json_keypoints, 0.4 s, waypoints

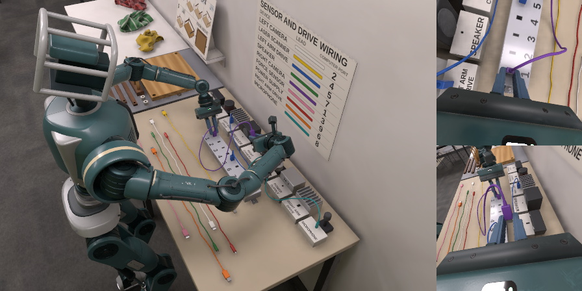R 593 -61 188, -1 86 -50, 100 0 -1, 16. L 533 178 56, 0 -54 -84, -100 1 0, 16. Base. Camera -13 -936 1167, 33 64 -70, 89 -46 0
{"right": {"points": [594.1, -164.6, 248.2, 575.0, -61.0, 188.1, 611.0, -60.9, 187.7]}, "left": {"points": [533.4, 242.7, 156.6, 515.1, 177.8, 55.7, 551.1, 177.4, 55.9]}, "base": [0.0, 0.0, 0.000]}

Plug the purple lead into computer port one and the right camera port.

{"right": {"points": [596.4, -164.3, 246.7, 585.2, -60.7, 186.4, 605.2, -60.6, 186.2]}, "left": {"points": [534.0, 240.9, 154.2, 523.5, 178.2, 52.0, 543.5, 178.0, 52.0]}, "base": [0.1, 0.0, 0.000]}
